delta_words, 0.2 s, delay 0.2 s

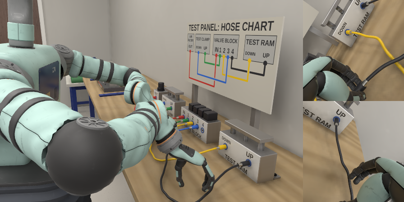R 103 367 534, 4 100 -1, 97 -4 -25, 43, tips 13 12 104, 20 68 105, 6 68 105. L 53 368 784, 0 99 11, -100 1 -9, 9, tips 13 -28 104, 19 -49 105, 5 -49 105. Base. Camera 411, 0 27 96, 100 0 0

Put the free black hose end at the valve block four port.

R right 1 up 26 tipaway 0 open 1t500500500i500500500m500500500 L right 11 up 12 away 11 tipaway 5 cw 16 close 9t501484495i499508497m499508496 B500500500
